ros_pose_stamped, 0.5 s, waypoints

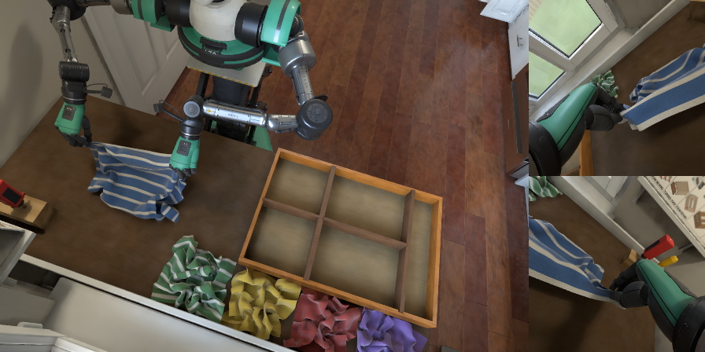R 499 -287 879, 0 0 -100, 100 1 0, 0, tips 15 40 125, 21 54 126, 3 52 126, -12 47 122, -27 49 109. L 500 44 883, 0 0 -100, -100 0 0, 0, tips 14 -45 124, 27 -52 126, 5 -45 122, -10 -43 56, -22 -42 51. Base. Camera 901 366 1764, -47 -8 -88, -30 95 7
right_pose: {position: {x: 0.4994, y: -0.2868, z: 0.8788}, orientation: {x: 0.705, y: 0.709, z: 0.000, w: 0.000}}
right_gripper: {position: 0.0000}
right_thumb: {thumb_x: 0.0150, thumb_y: 0.0395, thumb_z: 0.1251}
right_index: {index_x: 0.0211, index_y: 0.0539, index_z: 0.1265}
right_middle: {middle_x: 0.0028, middle_y: 0.0523, middle_z: 0.1261}
right_ring: {ring_x: -0.0124, ring_y: 0.0472, ring_z: 0.1220}
right_little: {little_x: -0.0270, little_y: 0.0486, little_z: 0.1090}
left_pose: {position: {x: 0.5001, y: 0.0440, z: 0.8831}, orientation: {x: -0.708, y: 0.706, z: -0.002, w: 0.002}}
left_gripper: {position: 0.0000}
left_thumb: {thumb_x: 0.0139, thumb_y: -0.0445, thumb_z: 0.1236}
left_index: {index_x: 0.0268, index_y: -0.0518, index_z: 0.1262}
left_middle: {middle_x: 0.0047, middle_y: -0.0452, middle_z: 0.1221}
left_ring: {ring_x: -0.0102, ring_y: -0.0426, ring_z: 0.0559}
left_little: {little_x: -0.0219, little_y: -0.0417, little_z: 0.0511}
base: {forward: 0.0000, left: 0.0000, turn_left: 0.000}

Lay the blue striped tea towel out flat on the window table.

right_pose: {position: {x: 0.4026, y: -0.2886, z: 0.7827}, orientation: {x: 0.705, y: 0.709, z: 0.000, w: -0.001}}
right_thumb: {thumb_x: 0.0189, thumb_y: 0.0752, thumb_z: 0.1072}
right_index: {index_x: 0.0192, index_y: 0.0330, index_z: 0.1172}
right_middle: {middle_x: 0.0042, middle_y: 0.0419, middle_z: 0.1203}
right_ring: {ring_x: -0.0124, ring_y: 0.0470, ring_z: 0.1219}
right_little: {little_x: -0.0271, little_y: 0.0486, little_z: 0.1090}
left_pose: {position: {x: 0.4014, y: 0.0446, z: 0.7835}, orientation: {x: -0.708, y: 0.706, z: -0.001, w: 0.001}}
left_gripper: {position: 0.0004}
left_thumb: {thumb_x: 0.0193, thumb_y: -0.0745, thumb_z: 0.1074}
left_index: {index_x: 0.0179, index_y: -0.0323, index_z: 0.1170}
left_middle: {middle_x: 0.0052, middle_y: -0.0369, middle_z: 0.1165}
left_ring: {ring_x: -0.0103, ring_y: -0.0429, ring_z: 0.0555}
left_little: {little_x: -0.0213, little_y: -0.0408, little_z: 0.0518}
